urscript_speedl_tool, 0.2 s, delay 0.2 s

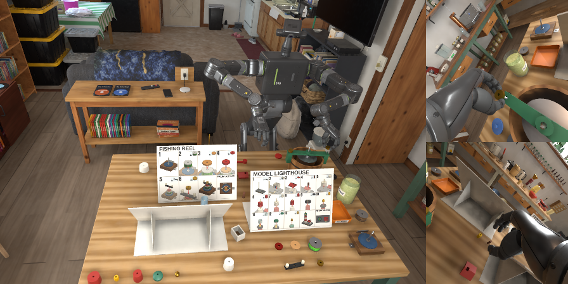R 312 879 1246, 3 99 -14, 24 -14 -96, 41, tips 15 19 124, 24 75 125, 6 75 125, -10 40 66, -21 40 59. L 701 924 1292, 2 100 0, -85 2 53, 19, tips 16 -29 124, 23 -63 126, 7 -62 125, -10 -43 56, -22 -42 51. Base. Camera 1161, 3 58 81, 100 -6 0

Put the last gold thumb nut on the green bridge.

speedl(in_tool([0.000, 0.000, 0.000, 0.00, 0.00, 0.00]), a=5) # right
rq_move(145) # right
set_thumb([0.000, 0.000, 0.000]) # right
set_index([0.000, 0.000, 0.000]) # right
set_middle([0.000, 0.000, 0.000]) # right
set_ring([0.000, 0.000, 0.000]) # right
set_little([0.000, 0.000, 0.000]) # right
speedl(in_tool([0.000, 0.001, 0.024, 0.00, 0.00, 0.00]), a=5) # left
rq_move(244) # left
set_thumb([0.000, 0.000, 0.000]) # left
set_index([0.000, 0.000, 0.000]) # left
set_middle([0.000, 0.000, 0.000]) # left
set_ring([0.000, 0.000, 0.000]) # left
set_little([0.000, 0.000, 0.000]) # left
set_base([0.000, 0.000, 0.00])
